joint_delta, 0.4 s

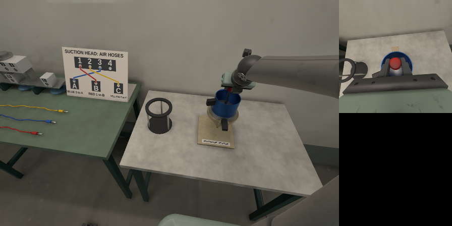R joints 62 26 76 113 -61 32 49, 604 -12 1075, 62 -1 -78, -2 -100 0, 29. Torso joints 495. Base. Camera 12 163 1506, 68 11 -73, 16 -99 0

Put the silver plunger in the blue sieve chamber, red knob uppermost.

R482501474513474483526471 B500500500
